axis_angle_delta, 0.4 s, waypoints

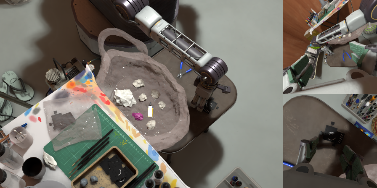R 733 -179 461, 1 -1 -100, 28 -96 1, 75. L 489 16 776, 48 -71 -51, -86 -29 -41, 112. Camera 980 -718 1698, -31 27 -91, 64 77 1

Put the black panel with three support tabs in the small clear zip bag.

right position: 0.0 0.0 -2.3; rotation: 1.00 0.04 -0.03 0.1
left position: 0.0 0.0 0.0; rotation: 0.04 -0.96 -0.27 0.1
